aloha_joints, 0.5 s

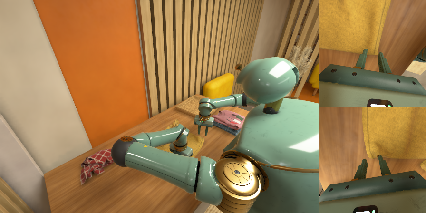R joints 77 45 -75 117 -147 116 -83, 447 -180 821, 0 1 -100, 91 41 0, 33. L joints 106 30 -112 123 -122 79 -12, 394 89 814, 0 -7 -100, -99 -12 1, 32. Torso joints 231. Base. Camera 37 504 1477, 67 -55 -50, -66 -75 -6
[1.855, 0.532, -1.963, 2.150, -2.129, 1.382, -0.202, 0.29, 1.339, 0.779, -1.308, 2.047, -2.559, 2.025, -1.455, 0.30, 0.231, 0.000, 0.000, 0.000]

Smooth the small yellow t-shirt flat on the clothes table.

[1.790, 0.502, -2.020, 2.112, -2.198, 1.338, -0.118, 0.29, 1.241, 0.757, -1.321, 1.995, -2.619, 1.947, -1.444, 0.24, 0.231, 0.000, 0.000, 0.000]
